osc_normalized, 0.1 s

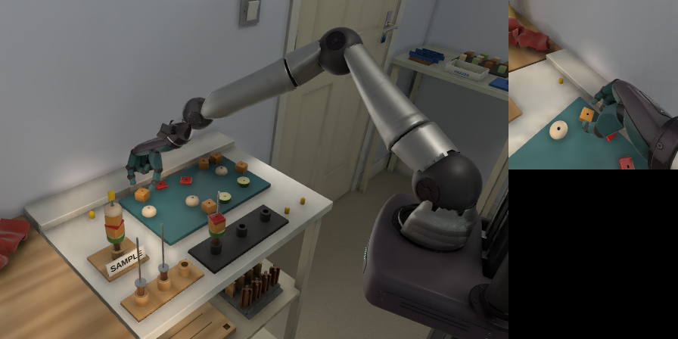R 724 14 58, -1 31 -95, 100 4 0, 24, tips 15 20 125, 15 74 125, 7 43 74, -10 40 66, -21 39 59. Camera 158 738 710, 29 -78 -55, -91 -40 9

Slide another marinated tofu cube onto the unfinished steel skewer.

[0.000, 0.001, -0.015, 0.006, -0.001, 0.007, 0.51, 0.000, 0.000, 0.000, 0.000, 0.000, 0.000, 0.000, 0.000, 0.000, 0.000, 0.000, 0.000, 0.000, 0.000, 0.000]
